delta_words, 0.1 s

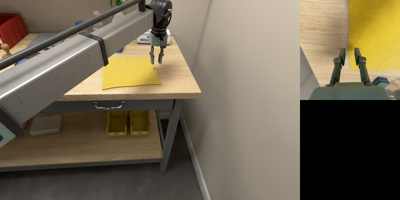R 54 398 743, 0 100 0, -98 0 -22, 26. Base. Camera 1357, 4 66 75, 100 -6 0

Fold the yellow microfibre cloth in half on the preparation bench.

R down 16 away 1 tipaway 0
